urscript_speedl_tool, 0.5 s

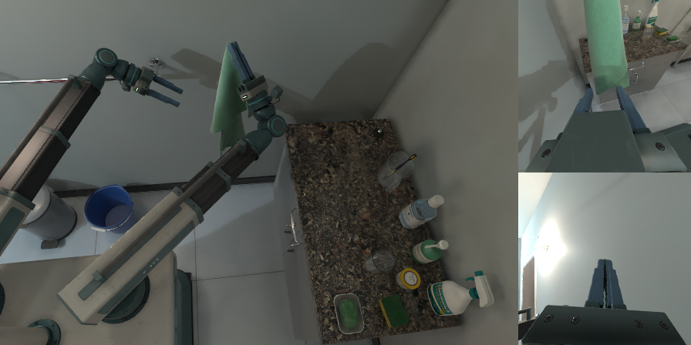R -21 639 684, -48 -59 65, 63 28 72, 3. L -212 904 721, 85 53 -8, -10 0 -100, 45. Camera 2075, 7 90 44, 100 -7 0

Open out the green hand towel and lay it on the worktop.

speedl(in_tool([0.000, 0.000, 0.000, 0.00, 0.00, 0.00]), a=5) # right
rq_move(254) # right
speedl(in_tool([0.000, 0.000, 0.000, 0.00, 0.00, 0.00]), a=5) # left
rq_move(113) # left
